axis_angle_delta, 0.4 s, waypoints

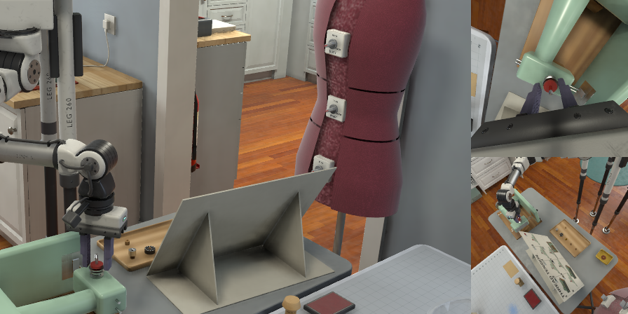R 782 70 144, 0 0 -100, -57 -82 0, 34. Base. Camera 2051 -251 901, -84 41 -37, 41 91 7

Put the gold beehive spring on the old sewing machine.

position: -0.8 0.6 5.5
